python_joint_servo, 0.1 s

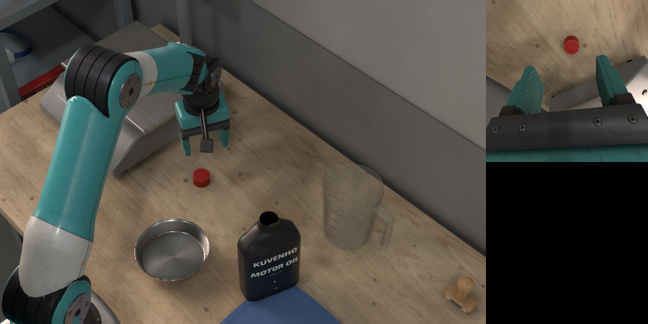R joints -19 34 99 0 48 -46, 682 55 178, -1 0 -100, -90 43 0, 66. Torso joints 780. Camera 35 -784 1317, 44 49 -75, 73 -68 -2
arm.servo_j([-0.330, 0.595, 1.721, -0.003, 0.831, -0.799])
arm.gripper.move(0.066)
torso.move(0.780)

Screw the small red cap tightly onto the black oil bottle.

arm.servo_j([-0.374, 0.746, 1.654, -0.009, 0.739, -0.829])
